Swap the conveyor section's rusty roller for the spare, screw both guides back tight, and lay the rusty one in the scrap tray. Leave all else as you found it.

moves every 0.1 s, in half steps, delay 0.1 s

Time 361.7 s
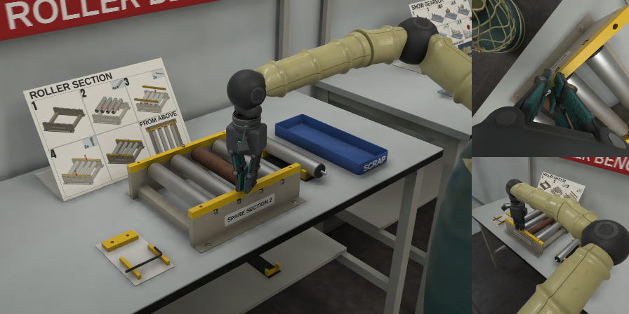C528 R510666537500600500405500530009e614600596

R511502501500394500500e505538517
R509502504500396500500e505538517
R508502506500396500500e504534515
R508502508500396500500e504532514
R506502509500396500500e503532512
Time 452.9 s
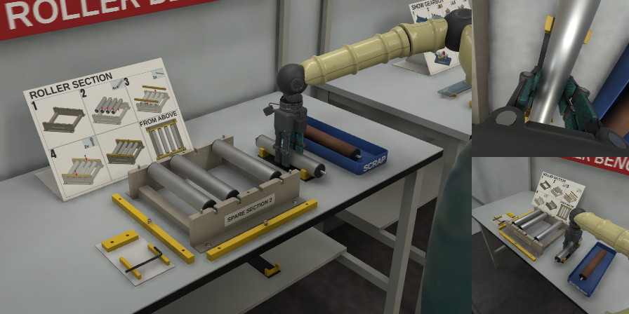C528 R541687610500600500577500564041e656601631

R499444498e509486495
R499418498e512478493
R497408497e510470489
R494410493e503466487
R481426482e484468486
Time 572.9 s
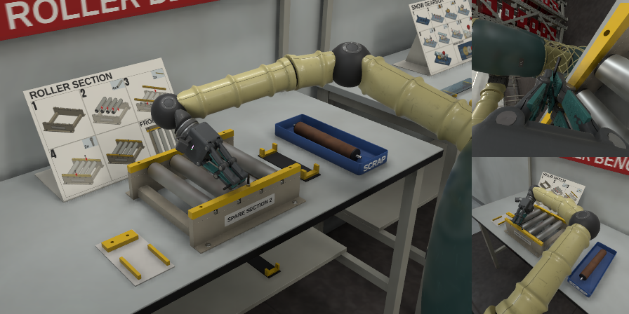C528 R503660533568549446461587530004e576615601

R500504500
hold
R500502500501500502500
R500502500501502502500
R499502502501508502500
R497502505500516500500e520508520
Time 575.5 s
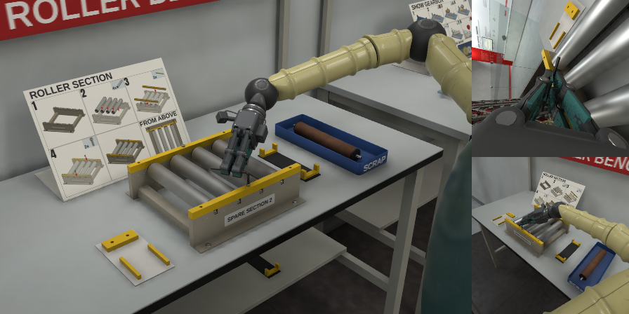C528 R501661546465549420516587546005e633607629

R510500516498512492500
hold
R509500512
hold
R509500512
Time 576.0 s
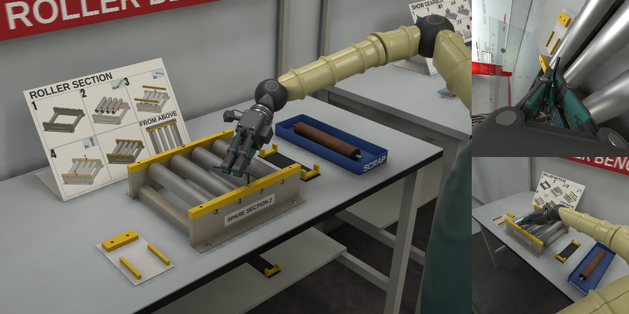C528 R501661546458548423521587544005e637605629

R506500507500492494500
R502500501500484494500
R502492501
R505482503499492496500
R505464505
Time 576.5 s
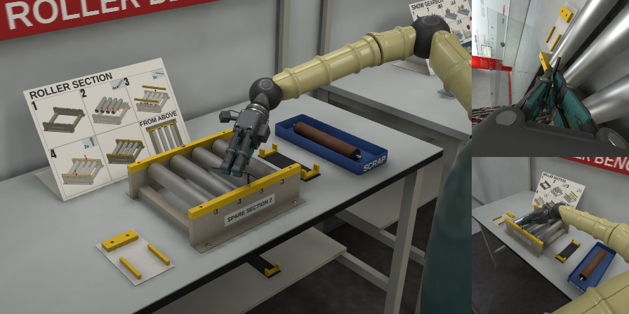C528 R501661546463550421519587546005e634606629

R499446511499500496500
R483450529499504496500
R462478545500508500500e491502498
R447492564498512501500
R443494573498514501500
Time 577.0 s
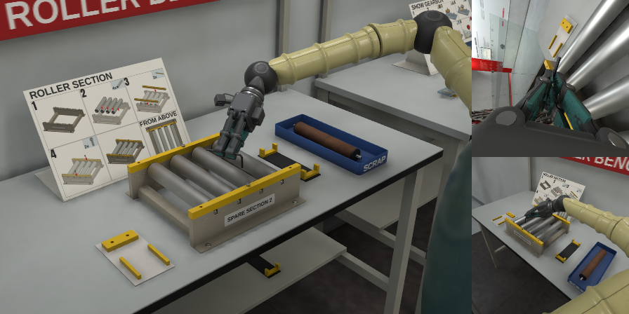C528 R496652554462550422522587545005e634602627

R443494575500516500500
R442496576502516501500
R440498578502516501500e479510497
R442498578500516500500
R442498578500516500500
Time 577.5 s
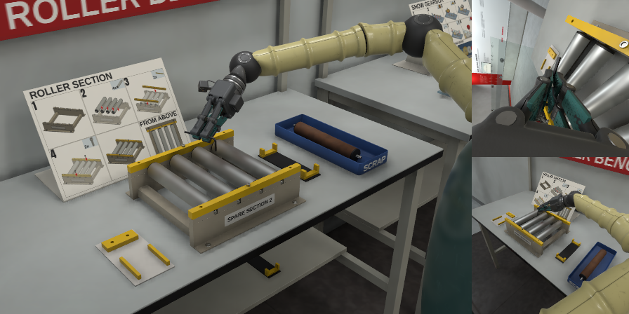C528 R481651575452550428527587542005e628604627

R442494576501516502500
R441494574501516502500
R443496575500516500500
R451506565500514500500
R460514552502512501500e474516495
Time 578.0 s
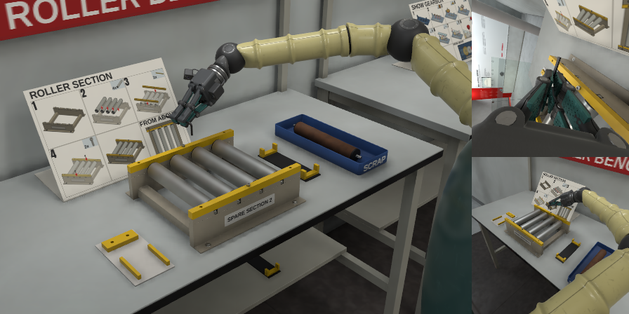C528 R467650594443549434532587537005e619606624

R477524529502508501500e485520500
R490532509
R498528501500502500500
R499516498
hold
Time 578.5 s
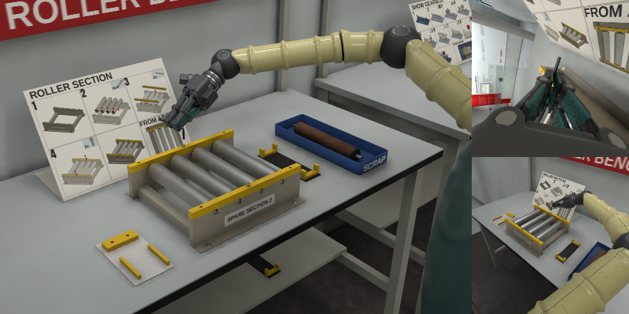C528 R461656601440549438534587536005e614611624

hold
hold
R500502500501502502500
R500504500502504501500
R502506499502506501500
R501506498503506503500
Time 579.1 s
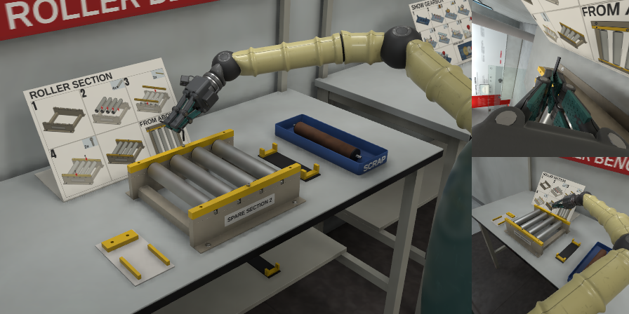C528 R461657601438550439534587536005e615611624

R499506498503506503500
R500504500502504501500
hold
hold
hold
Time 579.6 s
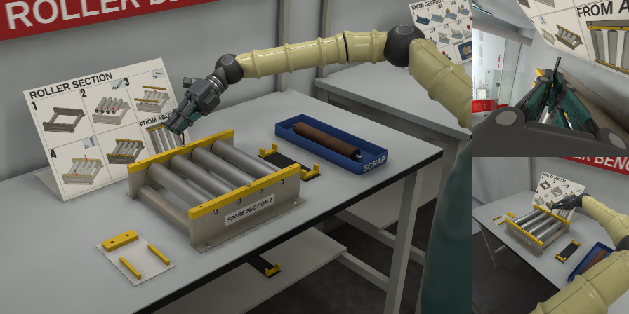C528 R461659601435550442534587536005e617610625

hold
R498502499
R498506499
R499508498
R499508498
R500508500
R500506500
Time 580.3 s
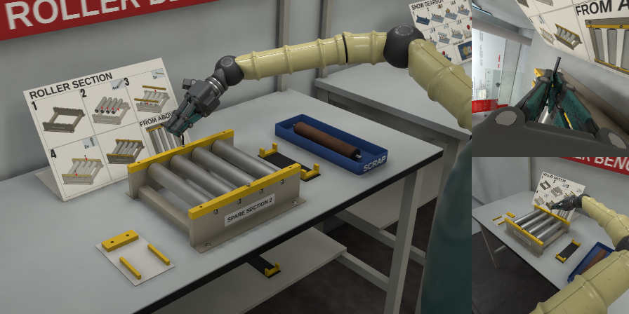C528 R461660601435550442534587536004e617611625

R500504500502506501500
R502504501502510501500
R504504501502512499500
R502504501502510499500
R502504501502506499500
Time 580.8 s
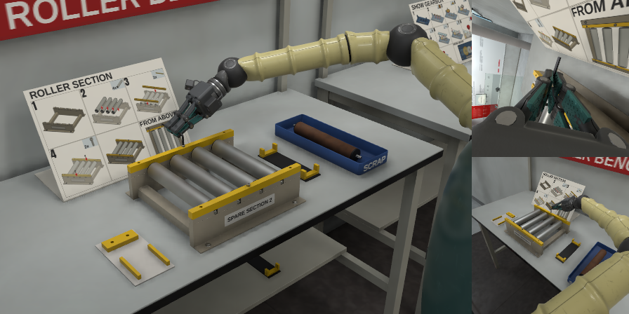C528 R462660602431549447536587534004e619609625

hold
hold
R502504501500506500500
R504504501502514499500
R507504502502524499500
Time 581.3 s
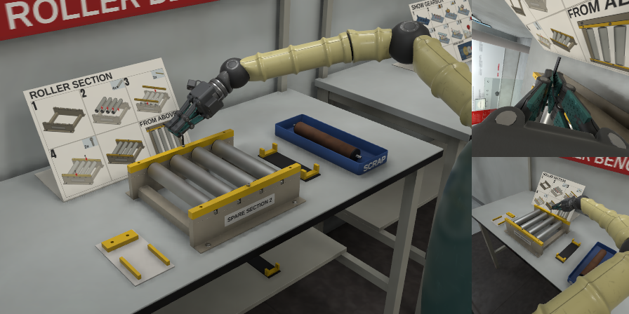C528 R462660602430549449537587533004e621608625

R509504504502532499500
R511506503502534499500
R513506503501536498500
R515506500499536498500
R515504500499536498500
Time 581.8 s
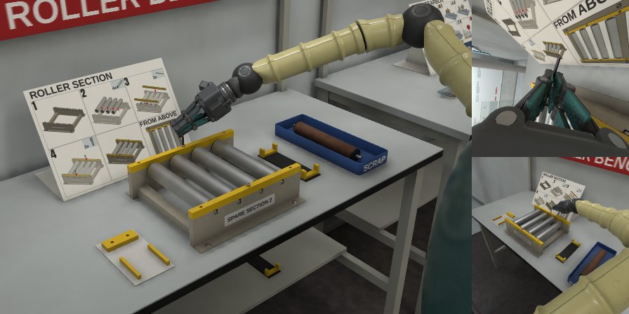C528 R464660603418549471544587521005e626594622

R514504498499536496500
R516504498499536496500
R515506496499538496500
R517506495499538496500
R517506493499538496500
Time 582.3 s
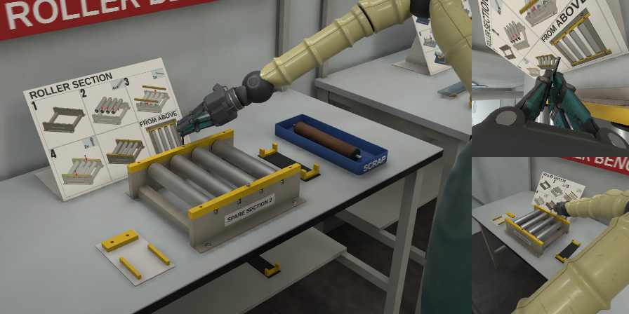C528 R468660603413549499549587506004e621571607

R519506493499536496500e443414389
R518506491498536499500
R518506489498538499500
R518506489497538497500
R517506487497538497500
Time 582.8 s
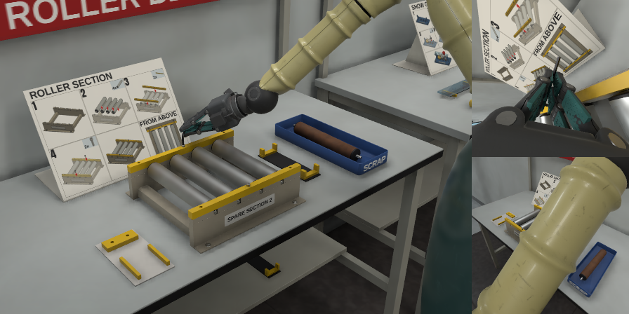C528 R471660602417548528547588490004e608551580

R517506485497538497500
R517506485498538499500
R516506483498538499500
R516504481498536499500
R514504482498530499500
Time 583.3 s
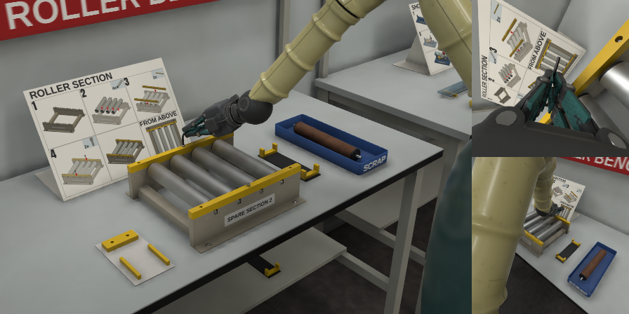C528 R474660601430549553542587475005e591543547

R512504482498522501500e470502419
R510504485498514501500e486502456
Re495498481
hold
hold
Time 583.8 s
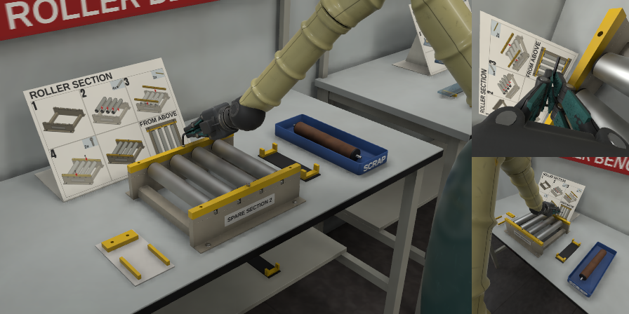C528 R475660600440548563538587469005e584543531

R502504493496492499500
R499502496496484499500
R499492498498486499500
R499482496
R498464492499496498500
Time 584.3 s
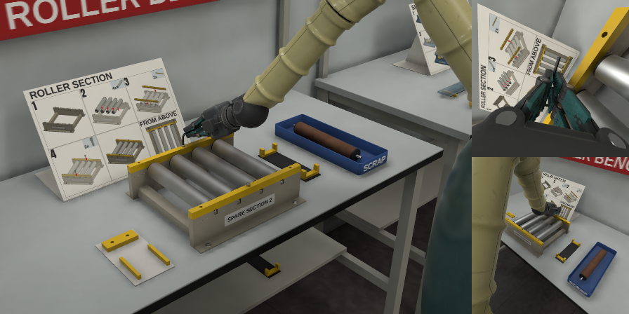C528 R475660600435549558540587471005e588542538

R495456491497492497500
R488466487493476489500
R476480473489460480500
R469488463487450475500
R467494455488444472500
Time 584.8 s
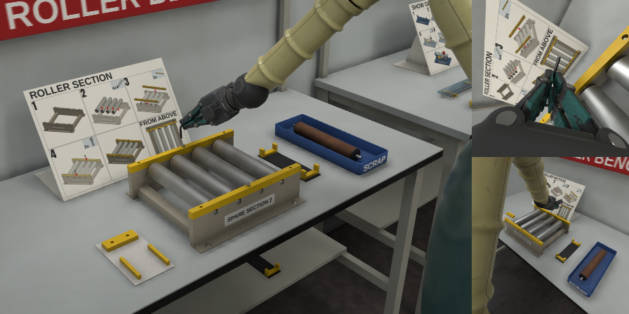C528 R472652596431557545552582475004e595537539

R464498450492440471500
R463498446494440471500
R462498442498442468500
R462498436502442468500
R463500431506442469500
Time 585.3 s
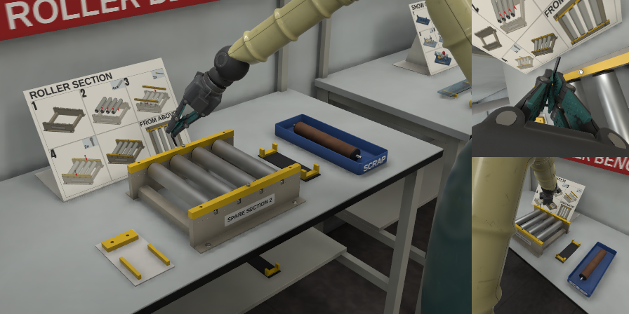C528 R463651583437578505578563505004e593540545

R466500428509442471500
R467500424511442470500
R468502420513442472500
R471504417518442474500
R475506416521442478500
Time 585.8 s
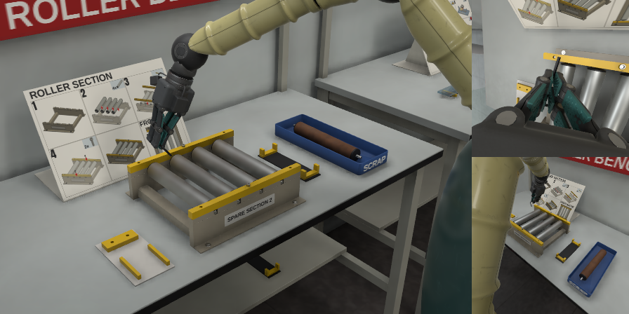C528 R453651563465592486576537552004e580549540

R481504412522444480500e458534476
R484506411524444481500e468532498
R489504414527444485500e474528497
R493504411527444486500e477522483
R499504409528442490500e483514482
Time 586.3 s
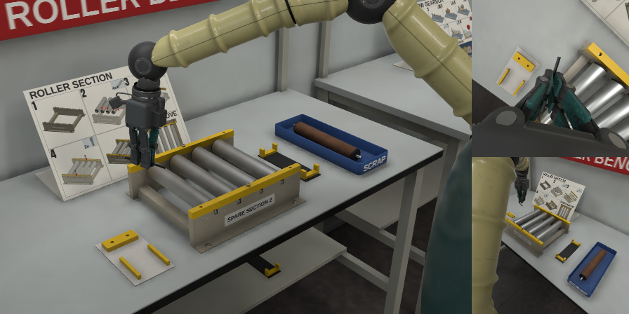C528 R449652540489599495542509590004e569557534

R503506410529442494500e489508490
R506506415531444498500e495506497
R509506417529444500500e499498488
R513506418530444502500e504492491
R518506419529444507500e508490500
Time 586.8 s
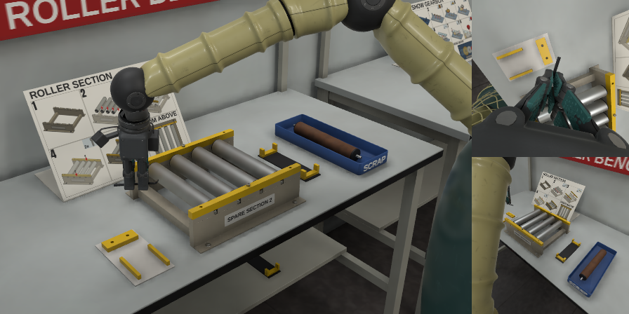C528 R449654516490598518489481598004e566559530

R519508424528444511500e514482492
R519510433526446512500e515484496
R516520444520454511500e511488495
R512538460515464510500e501500504
R508558477508478508500e486520516
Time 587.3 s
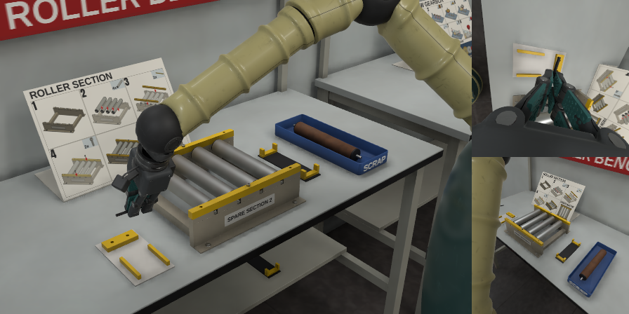C528 R453656498471590532451457576004e569556528

R505576488503490505500e475530509
R501586496501496502500e472532495
R499586498e466540505
R500570500e467546523
R501550504500500500500e476534519
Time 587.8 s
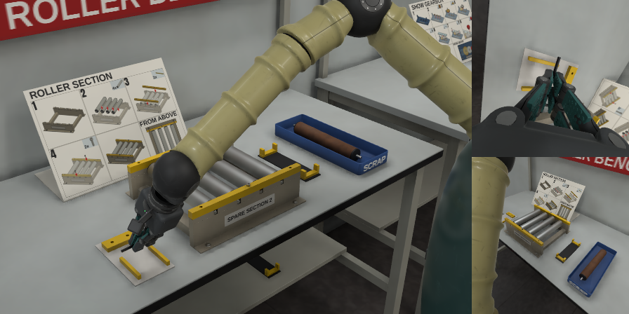C528 R455674493461586532443450565004e563564530

R502528501e489518505
R503516497e493508498
hold
R501502502
hold
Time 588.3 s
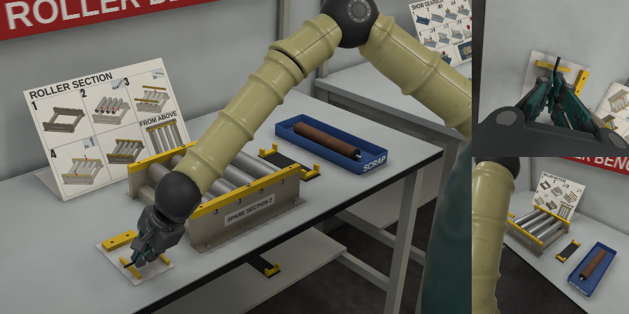C528 R455685493462586532443450565004e560568532

hold
hold
R500502500
R502504499499498502500
R502508499495496505500
R504508499494494508500
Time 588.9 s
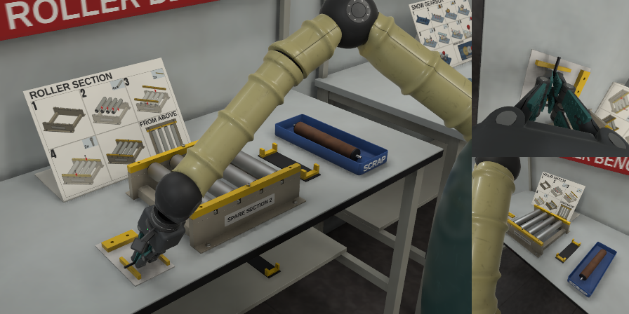C528 R455685493461586532443450565004e560568532

R504508499495494505500
R501506498497496503500
hold
hold
hold
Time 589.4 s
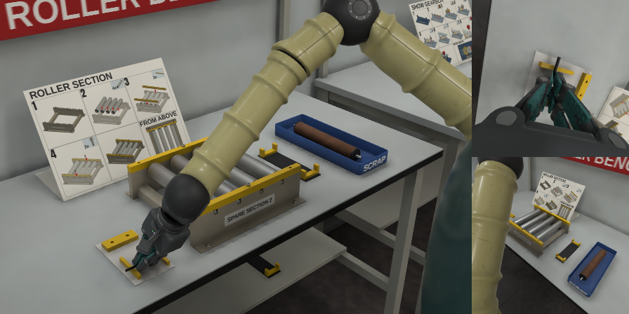C528 R456687493456586527442450565004e561568534

R502500499500500500514
R502500501500500500508
hold
R500500500
R501496498
R505488497
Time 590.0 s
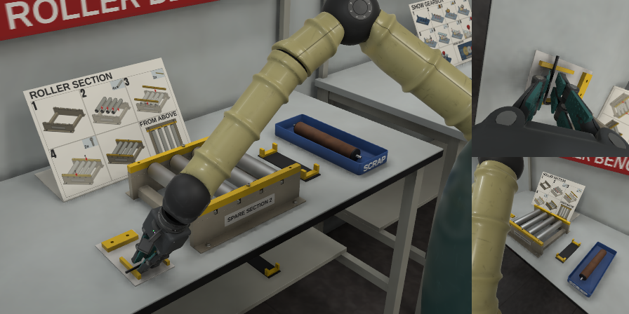C528 R456687493456586527442450565014e561568535

R511476493
R516466490e518480504
R519460487e520476505
R521458486e521474503
R520462489e521478501
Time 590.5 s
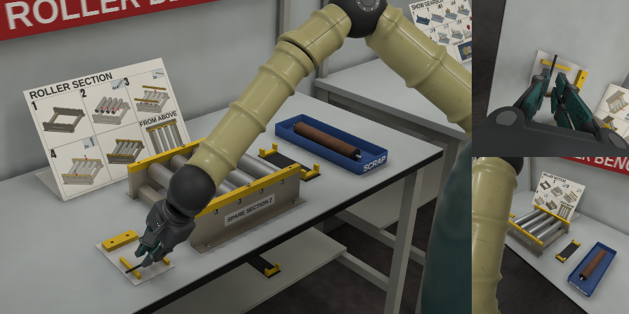C528 R459680491456586527443450565014e564563535

R514474492e515484502
R507484496e509490502
Re502496501
hold
hold
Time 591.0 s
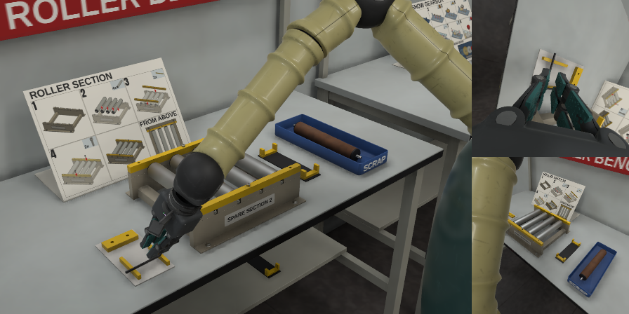C528 R462674489456586527442450565014e568559535

R503484495500500500540
R508462490500500500540
R514436484500500500540e526474503
R518420481500500500540e532468504
R519412476500500500540e535464501
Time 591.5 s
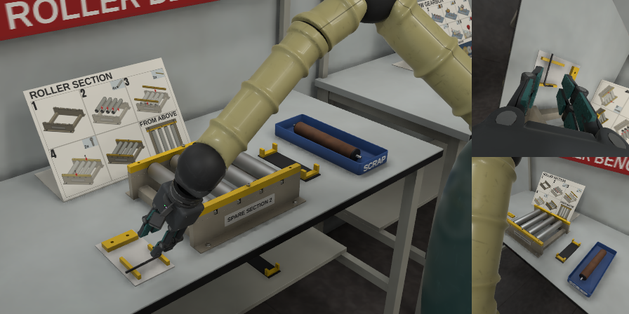C528 R464667487456586527442450565051e571556535

R519410476500500500540e537466500
R519408476500500500535e535468501
R520412480e533470501
R515430486e527478499
R509454487e516488498
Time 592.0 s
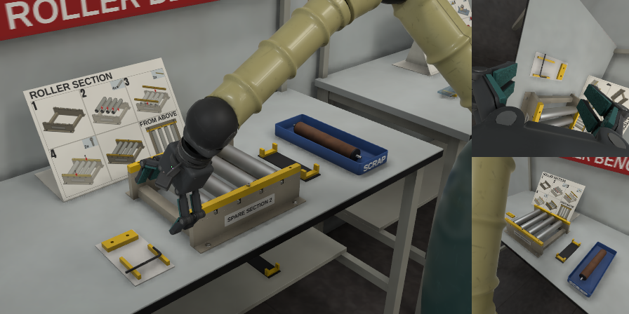C528 R468645482456586527443450565112e581547536

R504480493
hold
R500500500
hold
hold
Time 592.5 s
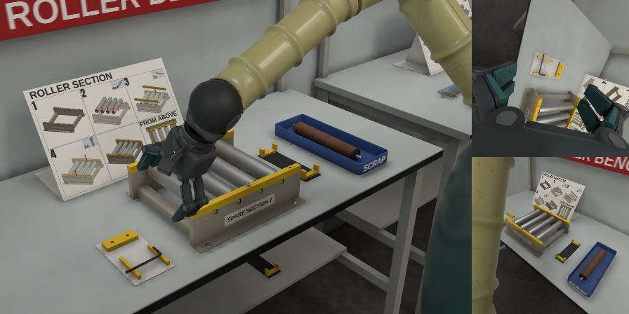C528 R470636479456586527443450565112e583545535

hold
hold
hold
R500500500
hold
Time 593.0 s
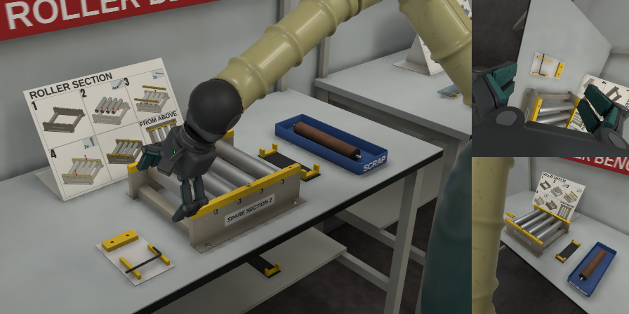C528 R470636479456586527443450565112e583545535

hold
hold
hold
hold
hold
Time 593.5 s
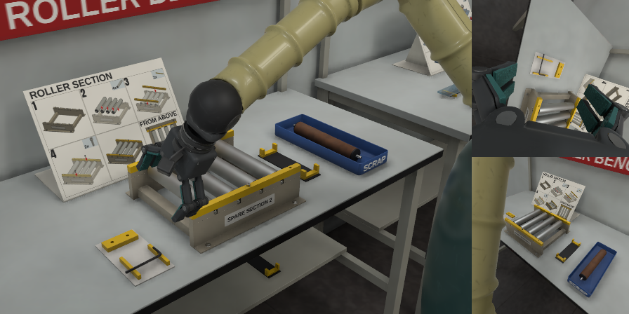C528 R470636479456586527443450565112e583545535

done
